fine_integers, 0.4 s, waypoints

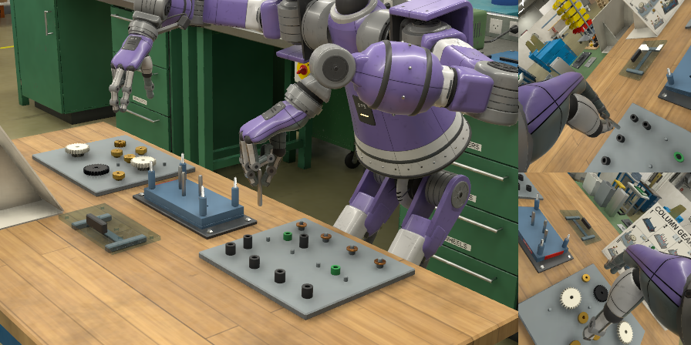R 476 -267 162, 1 -1 -100, 90 43 0, 96, tips 15 -12 123, 24 106 124, 6 106 125, -10 41 66. L 557 266 158, 4 -1 -100, -89 45 -4, 0, tips 15 -38 124, 16 -57 125, 7 -44 64, -10 -42 56. Base. Camera 1408 1311 662, -59 -73 -34, -78 63 1
47560,-26703,16246,16714,26511,-22,9600,1544,-1249,12264,2369,10634,12408,612,10623,12536,-1013,4066,6594,55731,26586,15758,-16359,26490,-505,0,1517,-3824,12404,1602,-5651,12501,693,-4426,6361,-999,-4199,5643,0,0,0

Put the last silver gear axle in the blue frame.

47557,-26706,16227,16829,26510,40,9600,1558,-1172,12290,2390,10593,12365,609,10638,12534,-1010,4060,6552,53896,16599,15701,-16869,26224,-631,0,1597,-4573,12204,1703,-4845,12227,691,-4506,6224,-998,-4277,5574,-70,23,-3
